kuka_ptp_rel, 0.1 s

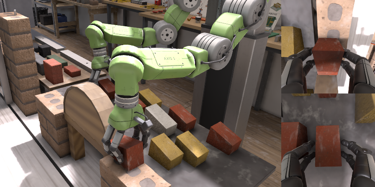R joints 29 -23 42 79 145 133 105, 373 -294 35, 0 26 -97, 100 0 0, 69, tips 18 -43 147, 18 42 146, -18 42 146, -18 -42 147. L joints -3 29 11 60 43 -124 -135, 606 175 83, 0 0 -100, 100 0 0, 49, tips 19 32 146, 18 -33 146, -18 -33 146, -18 32 146. Torso joints 687. Base. Camera 958 644 550, -58 -69 -44, -77 64 3

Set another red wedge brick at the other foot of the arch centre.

R: GRIP(52.7)
R: SET_thumb({thumb_x 0.0, thumb_y 5.1, thumb_z 0.0})
R: SET_index({index_x 0.0, index_y -5.1, index_z 0.0})
R: SET_middle({middle_x 0.0, middle_y -5.1, middle_z 0.0})
R: SET_ring({ring_x 0.0, ring_y 5.1, ring_z 0.0})
L: PTP_REL {A1 0.01, A2 0.06, A3 -0.06, A4 -0.08, A5 -0.06, A6 0.11, A7 -0.07}
L: GRIP(35.4)
L: SET_thumb({thumb_x 0.0, thumb_y 14.0, thumb_z 4.5})
L: SET_index({index_x 0.0, index_y -19.5, index_z 8.0})
L: SET_middle({middle_x 0.0, middle_y -19.5, middle_z 8.0})
L: SET_ring({ring_x 0.0, ring_y 19.1, ring_z 7.5})
